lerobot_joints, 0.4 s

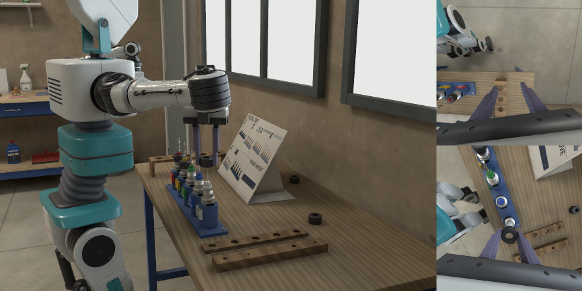R joints 108 73 -99 138 -80 92 -162, 299 -270 226, -1 0 -100, 73 -68 -1, 42. L joints 113 84 -93 115 101 -107 -152, 350 410 295, 0 0 -100, 8 100 0, 64. Torso joints 399. Base. Camera -342 -1337 580, 52 82 -24, 84 -54 -1
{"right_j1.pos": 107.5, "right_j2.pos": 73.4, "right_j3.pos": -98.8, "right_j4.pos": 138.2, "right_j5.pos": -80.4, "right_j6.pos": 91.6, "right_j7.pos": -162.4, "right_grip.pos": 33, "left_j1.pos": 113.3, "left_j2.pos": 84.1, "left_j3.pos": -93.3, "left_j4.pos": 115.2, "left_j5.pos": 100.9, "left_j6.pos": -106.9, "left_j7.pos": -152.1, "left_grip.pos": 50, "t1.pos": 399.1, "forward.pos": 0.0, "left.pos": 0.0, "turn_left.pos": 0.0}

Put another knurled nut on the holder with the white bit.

{"right_j1.pos": 102.1, "right_j2.pos": 73.1, "right_j3.pos": -105.7, "right_j4.pos": 138.3, "right_j5.pos": -90.5, "right_j6.pos": 84.6, "right_j7.pos": -162.3, "right_grip.pos": 25, "left_j1.pos": 113.2, "left_j2.pos": 84.2, "left_j3.pos": -93.4, "left_j4.pos": 115.3, "left_j5.pos": 100.8, "left_j6.pos": -106.7, "left_j7.pos": -152.1, "left_grip.pos": 50, "t1.pos": 400.2, "forward.pos": 0.0, "left.pos": -0.1, "turn_left.pos": 0.0}
